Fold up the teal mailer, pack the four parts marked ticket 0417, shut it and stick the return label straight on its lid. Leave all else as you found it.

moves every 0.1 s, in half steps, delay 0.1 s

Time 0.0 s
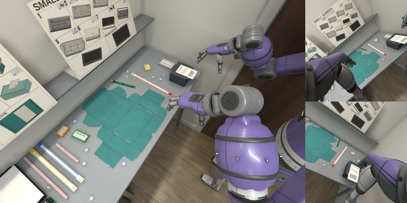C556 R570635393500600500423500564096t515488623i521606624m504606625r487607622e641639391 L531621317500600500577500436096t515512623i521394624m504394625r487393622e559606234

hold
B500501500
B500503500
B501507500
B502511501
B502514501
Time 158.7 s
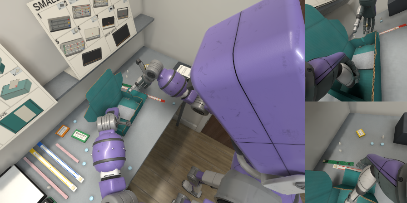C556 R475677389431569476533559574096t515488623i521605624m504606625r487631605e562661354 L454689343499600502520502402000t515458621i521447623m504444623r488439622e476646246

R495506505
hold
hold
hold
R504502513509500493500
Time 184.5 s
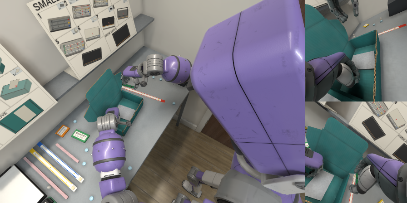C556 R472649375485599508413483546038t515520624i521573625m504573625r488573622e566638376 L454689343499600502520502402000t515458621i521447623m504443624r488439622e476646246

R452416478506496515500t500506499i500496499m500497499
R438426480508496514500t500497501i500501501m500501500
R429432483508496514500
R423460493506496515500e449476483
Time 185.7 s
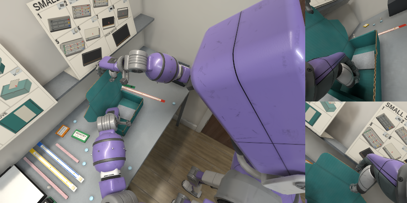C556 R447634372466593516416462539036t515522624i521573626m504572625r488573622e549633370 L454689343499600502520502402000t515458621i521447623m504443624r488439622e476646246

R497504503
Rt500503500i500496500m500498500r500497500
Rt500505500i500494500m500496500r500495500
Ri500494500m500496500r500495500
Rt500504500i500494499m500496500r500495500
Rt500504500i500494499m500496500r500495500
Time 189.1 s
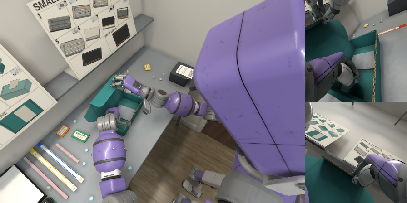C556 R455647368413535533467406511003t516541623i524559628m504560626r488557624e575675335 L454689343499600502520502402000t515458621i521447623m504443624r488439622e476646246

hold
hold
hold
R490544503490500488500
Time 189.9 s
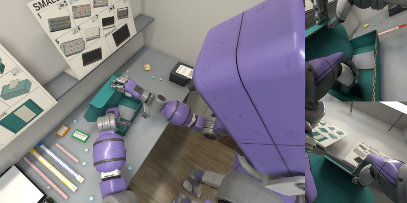C556 R456649368412532536470405511008t516542623i523564629m503565628r487562625e574676332 L454689343499600502520502402000t515458621i521447623m504443624r488439622e476646246

R507476504493508491500t500498500i499501500m500501500r500501500e519480565
R529464494495506489500t500497500i500501500m500502500r500502499e534474576
R551460481493502483500t500494500i499507499m500505499r501503498e549468584 L505528495
R561464474491500482500t500488501i499510497m500508498r501506498e549466576 L511490495
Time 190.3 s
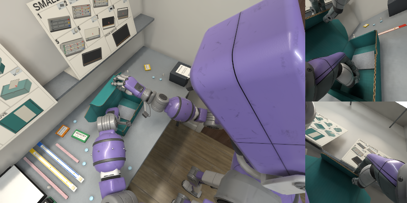C556 R461643367417540539464408517012t516539623i522565629m503567628r487564624e581671346 L454689343499600502520502402000t515458621i521447623m504443624r488439622e476646246

R559466475490498480500t500496501i499504497m501498499r500498499e540464566 L519446493
R541478492490492472500t499493501i500503497m501500499r500501499e525444580 L518406484
R522494512489486462500t499491500i500503498m501504499r500505499 L520396469t500502500i500498500m500499500
R512504528489482455500t499488500i500505499m500509499r500508499 L519408451500502500500
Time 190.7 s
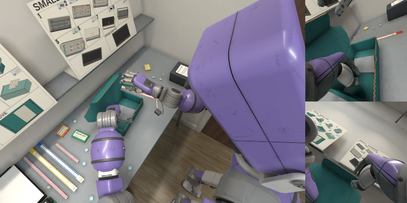C556 R471638363424557533448418521024t515531624i521570626m504569626r488566623e587660363 L458676340500600500520500402009t515465624i521441626m504440625r488439622e472642243

R511506530489480453500t500490500m500506499r500508499 L517416435499506502500t500503500i500497500m500497500r500498500e476468445
R512506528487482454500i500502500m500501500 L510426424499516504500t500508500i500492500m500492500r500492500e475464434
R513504525487482454500m500498500 L498432420500526508500t500513500i500487500m500487500r500487500e480464431
R512506526487482456500 L474448416499532511500t500512500m500488500r500490500
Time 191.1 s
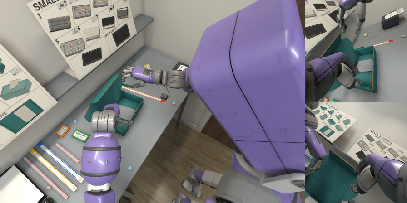C556 R475640369444581518421441518041t515520624i521575625m504576625r488575621e587640379 L460658326496600501512501401020t515470624i521435625m504435625r488435622e467635230

R510504526487482456500 L451460414499532513500r500493500
R509508524487482456500 L433472419499532511500
R509508524488480458500 L422480433501532510500
R512514526498468471500 L409492457501532512500
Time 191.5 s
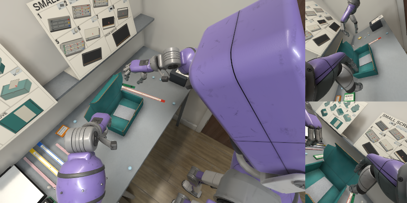C556 R478641374472596505405471510040t515519624i521575625m504574625r488575621e582629384 L449650309487599503489502401039t515480624i521426625m504425625r488426622e466629216

R517516530507454488500 L398504479499530513500
R520522534511446495500 L395510497499530513500
R520522534512444497500 L401510503499530513500
R518522532512444497500 L438508503500520508500
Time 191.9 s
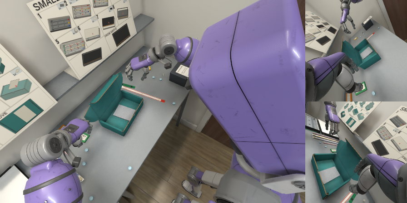C556 R482645381481598502404482476040t515519624i521575625m504574625r488575621e583626385 L427650305480598508466501406039t515480624i521426625m504425625r488425622e464625224

R518520532513446496500 L480504502
R520520532513444496500
R520520532513444496500
R518522532513446494500
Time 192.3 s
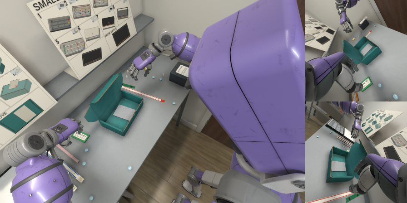C556 R486649387482598504421488439040t515519624i521575625m504574625r488575621e578626384 L422650306478597510461500408039t515480624i521426625m504425625r488425622e463624226

R518520532513444494500
R517518530513446494500
R517518530513450496500
R512512519510468497500
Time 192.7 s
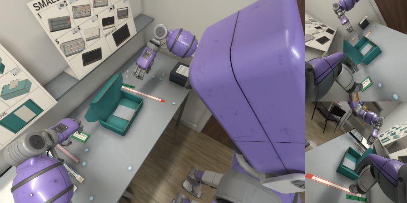C556 R490653394484598505452497413040t515519624i521575625m504574625r488575621e569622383 L422651306478597509461500408039t515480624i521426625m504425625r488425622e463625226

hold
hold
R500502500
hold
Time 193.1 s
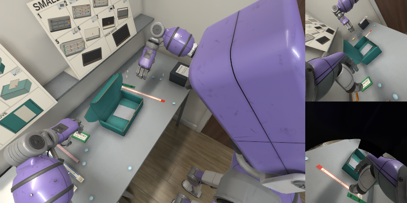C556 R491654396484598507460500408040t515519624i521575625m504574625r488575621e567622383 L422651306478597509461500408039t515480624i521426625m504425625r488425622e463625226

hold
R502500499
R501500498
hold
hold
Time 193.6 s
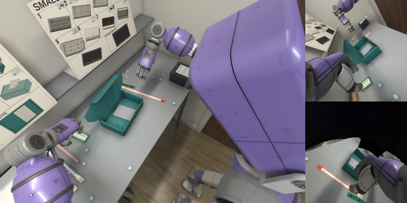C556 R491654396484598507460500408040t515519624i521575625m504574625r488575621e568622383 L422651306478597509461500408039t515480624i521426625m504425625r488425622e463625226

R500500500
hold
Rt500499500i500501500m500499500
Rt500493501i499509501m500491497r500494498
Rt500482501i497518501m501478480r501478487
Rt500475500i495526499m502471460r502467467
Rt500475498i495522497m502479455r502471453
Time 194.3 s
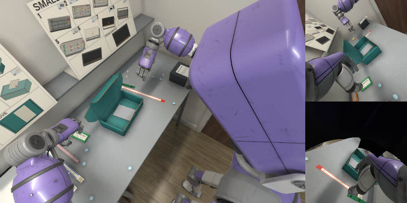C556 R491654396484598507460500408054t515504626i518592627m505552606r488553608e568622383 L422651306478597509461500408039t515480624i521426625m504425625r488425622e463625226

Rr502487460
Rm500498490r501498477
Rm500500496r500499493
Ri500501500r500500497
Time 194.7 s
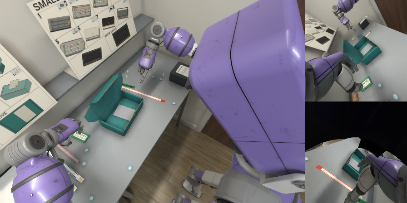C556 R491654396484598507460500408071t515488623i515605624m506543577r490540568e568622383 L422651306478597509461500408039t515480624i521426625m504425625r488425622e463625226

hold
hold
hold
R500508500e498512499 L498508499
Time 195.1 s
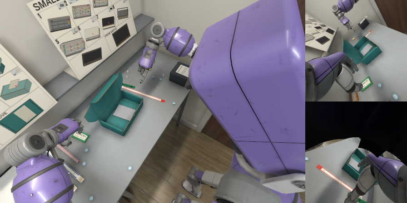C556 R491654396484598507460500408072t515488623i515606624m506543574r490540566e568622383 L422651306478597509461500408039t515480624i521426625m504425625r488425622e463625226

R501526498499500498500e493538498 L498524499e500536506
R501544498e489564497 L500544500e499564511
R500552500e489572497 L502554501499500498500e499574511
R500552500e491570496 L500552500e499570511
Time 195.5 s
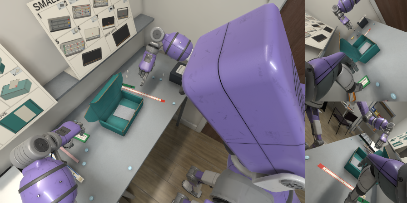C556 R492662395485599506460500408072t515488623i515606624m506543574r490540566e566633382 L422659306479597509461500408039t515480624i521426625m504425625r488425622e464636227

R500544500500500500500e491562498 L500544500e498560507
R500538500e492554500 L500538500e497552505
R500538500e494552500 L500536500e497552505
R500536500e494550500 L500534500501500502500e497550505
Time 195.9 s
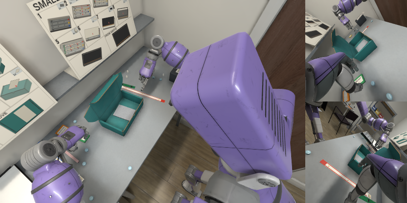C556 R492671395485599506460500408072t515488623i515606624m506543574r490540566e565646382 L422668306479597509461500408039t515480624i521426625m504425625r488425622e463648229

R498534501e494550500 L500534500e498550507
R498526501501500502500e492548500 L501526502e496546507
Re491532498 Le496530509
hold
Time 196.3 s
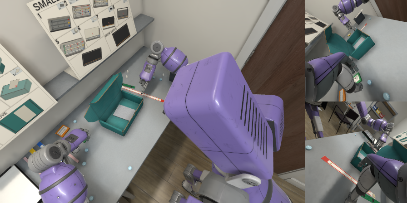C556 R491677396484599507460500408072t515488623i515606624m506543574r490540566e563655382 L422674306478597509461500408039t515480624i521426625m504425625r488425622e463657230

R500498500
hold
L500504500500500500500
Rt500506502i500498501
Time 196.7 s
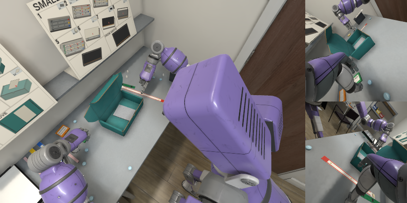C556 R491676396484598507460500408072t515488623i515606624m506543574r490540566e563655382 L422673306478597509461500408039t515480624i521426625m504425625r488425622e463657230

R488514495505500511500t500512502i500493502
R476528488512500526500t500515501i500489502
R469536486514500534500t500511499i500488501
R467536487514500535500t500508495i500488496
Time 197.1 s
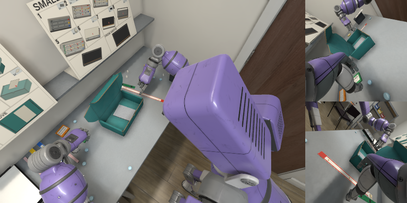C556 R487681394470594513460500408052t515502625i515595626m506543574r490540566e567661380 L422673306478597510461500408039t515480624i521426625m504425625r488425622e463657230

R479524491509500524500t500508489i500490491
R493510496t501511483i500489484
Rt501509486i501490485
Rt501511492i501490491
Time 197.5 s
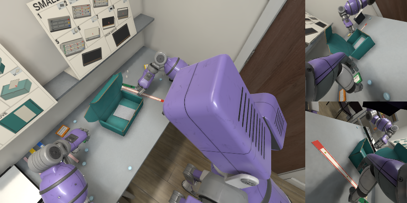C556 R483684393460590517460500408032t516515609i515579611m506543574r490540566e570665379 L422673306478597510461500408039t515480624i521426625m504425625r488425622e463657230

Rt500508497i501494498
Rt500505499i501496499m500500499r500500499
Rt500498500i500499500m500501500r500500499
Rt500501500i500496500m500500501r499500500
Ri500497500m500500501r500500501
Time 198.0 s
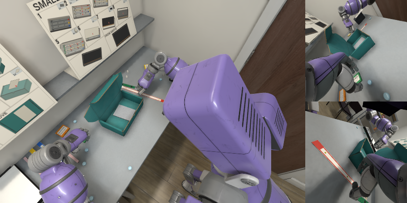C556 R483684393460590517460499408023t516520607i517573608m506544574r490540565e570665379 L422673306478597510461500408039t515480624i521426625m504425625r488425622e463657230

Rt500503500
R498502501t500501499i500498499
R494514500499498496500i500499500
R489528499497498490500t500501499i500497499m500500499r500500499
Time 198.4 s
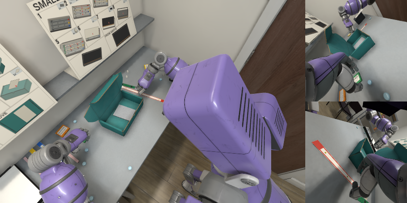C556 R483684393460590517460500408019t516523606i517569607m506544575r490540566e569665378 L422673306478597510461500408039t515480624i521426625m504425625r488425622e463657230

R485536500496498487500t501507499i501493498m500500497r500500497
R485536500494498487500t501500501i500501500m500500499r500500499
R492532500t501500501m500500501r500500501
R496526501499500496500t500498501
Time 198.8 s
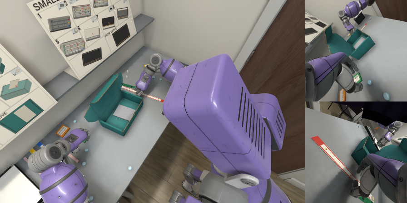C556 R481692393468594513462499408014t517526606i517567607m506544573r490540565e564665377 L422673306478597509461500408039t515480624i521426625m504425625r488425622e463657230

R501516502r500500501
R500506500
Ri500500501
hold
Rt500501500i500499501
Rt500505500i500496501
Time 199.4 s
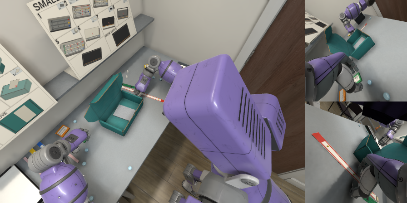C556 R481694393468594513462500408017t517525606i517569607m506544574r490540566e563665377 L422673306478597510461500408039t515480624i521426625m504425625r488425622e463657230

hold
Ri501496501
Rt501502500i501496501
Ri500496501
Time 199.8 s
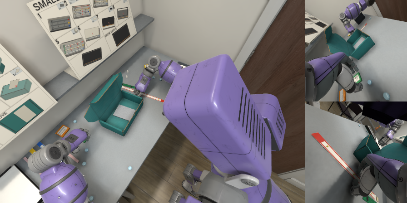C556 R480694393468594513462500408010t517530606i518565607m506544574r490540566e563665377 L422673306478597510461500408039t515480624i521426625m504425625r488425622e463657230

Rt500501500i500496501
Rt500502500i500496501
R501500502t500503500i501496501
R501494502t500503500i500496501
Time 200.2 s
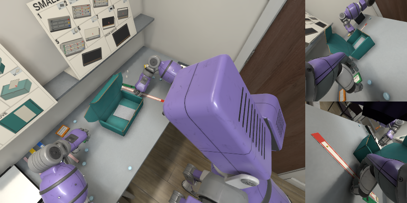C556 R480693393468594513462500408006t517532606i518561608m506544574r490540566e563665377 L422673306478597510461500408039t515480624i521426625m504425625r488425622e463657230

R501488502t500503500i500495500
R500482500t500500499i500499499
R500476500t501502499i501496498m500500498r500500498
R500472500t500499500i500499500m499500500r500501500
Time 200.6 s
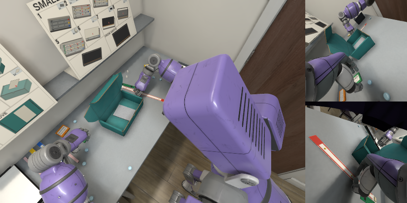C556 R481690393469594513462500408002t518533606i519557607m506544574r490540566e563664377 L422673306478597510461500408039t515480624i521426625m504425625r488425622e463657230

R500466500t500504500i500496500m499500500r500500501
R500466500i500496501m500500501r500500501
R500476500t500504500i501495500
Rt500503500
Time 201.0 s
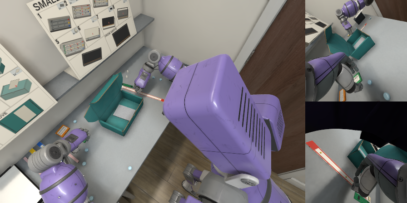C556 R481684393468594513462500408000t518537606i519553608m506543574r490540566e562661379 L422673306478597510461500408039t515480624i521426625m504425625r488425622e463657230

Rt500503500
Rt500503500
Rt499500500i499504500
R500502500496500493500t500493501i499510500
R500504500493500481500t500488500i498514500
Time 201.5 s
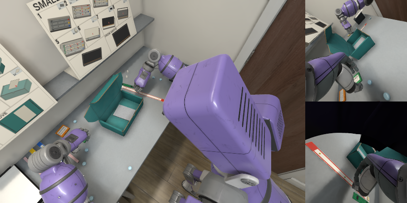C556 R481683393469594513462500408000t517539606i519554608m506543574r490540566e561661379 L422673306478597510461500408039t515480624i521426625m504425625r488425622e463657230

R500506500490500474500t500488499i498514500
R500508500490500474500t500491500
R500508500490502474500
R500508500490502474500
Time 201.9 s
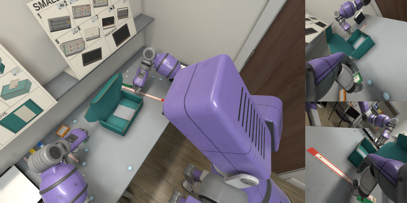C556 R481685393486599506462500408015t517526606i517569608m506544574r490540566e553654378 L422673306478597509461500408039t515480624i521426625m504425625r488425622e463657230

R500524500493500483500
R500544500
R500544500499500498500
R500530500
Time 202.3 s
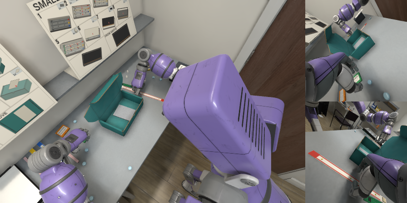C556 R482692393496600501461500408017t517525607i517569608m506544574r490540566e549654376 L422673306478597509461500408039t515480624i521426625m504425625r488425622e463657230

R499514498
hold
hold
Rt500502499i500499500
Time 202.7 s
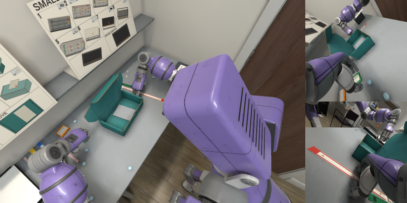C556 R482694392497600501461500408017t517525607i517569607m506543574r490540566e549654376 L422673306478597510461500408039t515480624i521426625m504425625r488425622e463657230

Rt500505499i500495500
Rt500505500
R501502502t500504500
Ri500496500
Ri500496501
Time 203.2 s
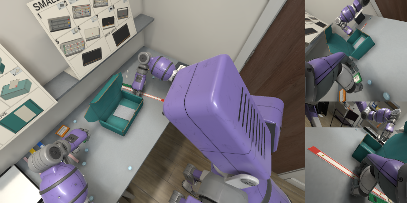C556 R482694392497600501461500408009t517530606i518564607m506543574r490540566e549654376 L422673306478597510461500408039t515480624i521426625m504425625r488425622e463657230

Rt500502500i500496501
Rt500503500i500496501
Rt500504500i500495500
Rt500501500i500499500
Rt501505497i501494497m500500498r500500498
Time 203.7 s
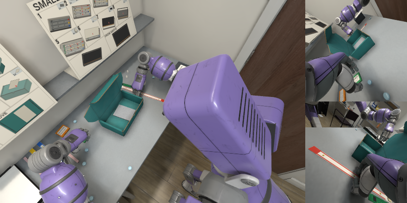C556 R482694392497600501461500408006t517532607i518560608m506543574r490540566e549654376 L422673306478597510461500408039t515480624i521426625m504425625r488425622e463657230

Rt501511494i502489494m500500497r500500497
Rt502513493i503487493m500500497
Rm500500497r500500497
Rt501515492i502486492m500500497r500500497
R500500500m500500497
